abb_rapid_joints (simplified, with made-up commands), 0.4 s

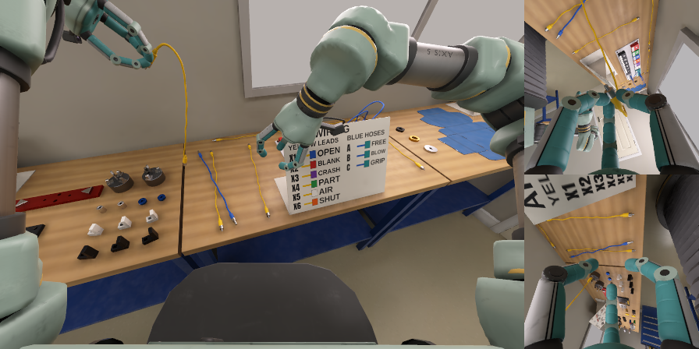R joints 110 32 -84 119 -108 91 86, 439 -33 305, 24 33 -91, -91 41 -8, 45, tips 0 -30 147, 26 16 147, -26 15 147. L joints 135 -4 118 61 21 145 -77, 568 261 477, 21 -61 -76, 95 33 0, 7, tips 0 15 146, 7 -7 142, -5 -8 142. Torso joints 392. Base. Head 0 46. Camera 105 1 578, 69 0 -72, 0 -100 0
T_ROB_R: MoveAbsJ [110.0,32.4,-83.8,118.8,-107.7,90.9,86.2], v10, fine, tool0;
T_ROB_R: g_MoveTo 44.9;
T_ROB_R: Set_thumb [0.0,-30.4,146.7];
T_ROB_R: Set_index [26.2,15.5,146.6];
T_ROB_R: Set_middle [-26.3,15.3,146.8];
T_ROB_L: MoveAbsJ [134.6,-4.3,118.5,61.0,21.1,144.9,-77.0], v10, fine, tool0;
T_ROB_L: g_MoveTo 6.8;
T_ROB_L: Set_thumb [0.0,15.5,145.6];
T_ROB_L: Set_index [6.6,-7.4,142.0];
T_ROB_L: Set_middle [-4.7,-7.5,141.8];
Set_torso [392.3];
Set_base [0.0,0.0,0.0];
Set_head [0.1,45.8];

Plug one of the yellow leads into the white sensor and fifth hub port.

T_ROB_R: MoveAbsJ [110.0,32.5,-83.7,119.0,-107.7,90.9,86.3], v10, fine, tool0;
T_ROB_R: g_MoveTo 44.5;
T_ROB_R: Set_index [26.2,15.7,146.5];
T_ROB_R: Set_middle [-26.4,15.5,146.7];
T_ROB_L: MoveAbsJ [134.8,-4.3,118.5,61.2,21.0,144.8,-77.1], v10, fine, tool0;
T_ROB_L: g_MoveTo 6.1;
T_ROB_L: Set_thumb [0.0,-6.6,132.8];
T_ROB_L: Set_index [-10.9,6.7,127.5];
T_ROB_L: Set_middle [11.8,6.6,127.9];
Set_base [0.1,0.1,-0.1];
